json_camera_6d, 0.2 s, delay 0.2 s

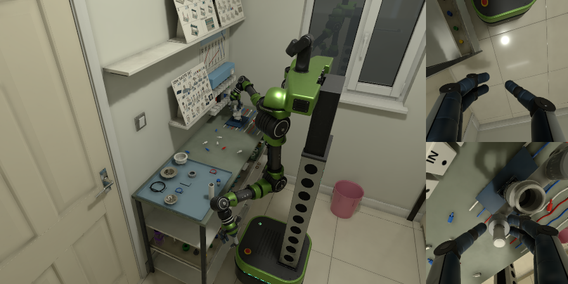R 175 -265 2280, 0 83 56, 92 -22 33, 36, tips 0 -27 145, 12 26 147, -12 26 146. L 80 509 1422, 0 83 55, 68 41 -61, 26, tips 0 22 146, 12 -21 146, -12 -21 146. Base. Camera 1980, 0 -83 -56
{"right": {"position": [0.175, -0.265, 2.280], "rotation": [-0.399, -0.509, 0.763, 0.917, -0.222, 0.332], "gripper": 0.036, "thumb": [0.000, -0.027, 0.145], "index": [0.012, 0.026, 0.147], "middle": [-0.012, 0.026, 0.146]}, "left": {"position": [0.080, 0.509, 1.422], "rotation": [0.732, -0.378, 0.567, 0.682, 0.405, -0.609], "gripper": 0.026, "thumb": [0.000, 0.022, 0.146], "index": [0.012, -0.021, 0.146], "middle": [-0.012, -0.021, 0.146]}, "base": [0.000, 0.000, 0.000]}

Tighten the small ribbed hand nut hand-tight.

{"right": {"position": [0.175, -0.265, 2.281], "rotation": [-0.376, -0.513, 0.772, 0.927, -0.208, 0.313], "gripper": 0.028, "thumb": [0.000, -0.024, 0.146], "index": [0.012, 0.021, 0.147], "middle": [-0.012, 0.021, 0.146]}, "left": {"position": [0.080, 0.509, 1.422], "rotation": [0.732, -0.379, 0.567, 0.682, 0.405, -0.609], "gripper": 0.026, "thumb": [0.000, 0.022, 0.146], "index": [0.012, -0.021, 0.146], "middle": [-0.012, -0.021, 0.146]}, "base": [0.000, 0.000, 0.000]}
